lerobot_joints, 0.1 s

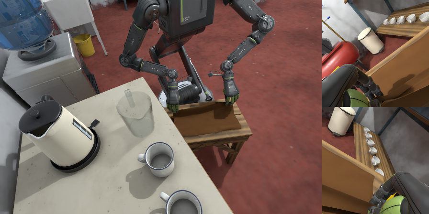R joints -18 34 -38 114 -33 -71 88, 299 -236 556, 14 -6 -99, 86 -49 15, 0, tips 16 41 123, 18 55 125, 4 55 125, -12 49 121, -27 51 110. L joints 50 31 -109 98 -10 -54 97, 409 62 556, 16 -4 -99, -93 32 -16, 0, tips 13 -43 122, 22 -54 126, 4 -55 125, -12 -49 122, -28 -51 109. Torso joints 313. Camera 898 -523 1375, -62 20 -76, 43 90 -12
{"right_j1.pos": -17.7, "right_j2.pos": 33.8, "right_j3.pos": -38.4, "right_j4.pos": 114.4, "right_j5.pos": -33.2, "right_j6.pos": -71.2, "right_j7.pos": 88.1, "right_grip.pos": 0, "right_thumb_x.pos": 15.6, "right_thumb_y.pos": 40.6, "right_thumb_z.pos": 123.5, "right_index_x.pos": 18.4, "right_index_y.pos": 54.8, "right_index_z.pos": 125.3, "right_middle_x.pos": 4.1, "right_middle_y.pos": 54.9, "right_middle_z.pos": 125.2, "right_ring_x.pos": -12.3, "right_ring_y.pos": 49.0, "right_ring_z.pos": 121.5, "right_little_x.pos": -27.4, "right_little_y.pos": 50.7, "right_little_z.pos": 109.6, "left_j1.pos": 49.7, "left_j2.pos": 31.2, "left_j3.pos": -108.5, "left_j4.pos": 98.1, "left_j5.pos": -10.1, "left_j6.pos": -54.4, "left_j7.pos": 96.6, "left_grip.pos": 0, "left_thumb_x.pos": 13.4, "left_thumb_y.pos": -42.6, "left_thumb_z.pos": 122.2, "left_index_x.pos": 22.0, "left_index_y.pos": -54.4, "left_index_z.pos": 125.7, "left_middle_x.pos": 3.6, "left_middle_y.pos": -55.1, "left_middle_z.pos": 124.9, "left_ring_x.pos": -12.3, "left_ring_y.pos": -48.9, "left_ring_z.pos": 121.6, "left_little_x.pos": -27.8, "left_little_y.pos": -50.7, "left_little_z.pos": 109.3, "t1.pos": 312.6}

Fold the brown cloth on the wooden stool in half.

{"right_j1.pos": -17.2, "right_j2.pos": 34.5, "right_j3.pos": -37.6, "right_j4.pos": 116.5, "right_j5.pos": -31.0, "right_j6.pos": -72.5, "right_j7.pos": 86.1, "right_grip.pos": 0, "right_thumb_x.pos": 20.5, "right_thumb_y.pos": 75.6, "right_thumb_z.pos": 103.5, "right_index_x.pos": 19.4, "right_index_y.pos": 32.8, "right_index_z.pos": 115.3, "right_middle_x.pos": 4.8, "right_middle_y.pos": 43.9, "right_middle_z.pos": 120.0, "right_ring_x.pos": -12.3, "right_ring_y.pos": 49.2, "right_ring_z.pos": 121.5, "right_little_x.pos": -27.3, "right_little_y.pos": 50.4, "right_little_z.pos": 109.5, "left_j1.pos": 51.2, "left_j2.pos": 31.5, "left_j3.pos": -108.1, "left_j4.pos": 99.6, "left_j5.pos": -7.5, "left_j6.pos": -55.1, "left_j7.pos": 94.8, "left_grip.pos": 0, "left_thumb_x.pos": 19.8, "left_thumb_y.pos": -74.8, "left_thumb_z.pos": 104.1, "left_index_x.pos": 19.0, "left_index_y.pos": -31.8, "left_index_z.pos": 114.7, "left_middle_x.pos": 4.6, "left_middle_y.pos": -44.2, "left_middle_z.pos": 119.7, "left_ring_x.pos": -12.3, "left_ring_y.pos": -47.9, "left_ring_z.pos": 121.6, "left_little_x.pos": -27.7, "left_little_y.pos": -51.5, "left_little_z.pos": 109.3, "t1.pos": 312.6}
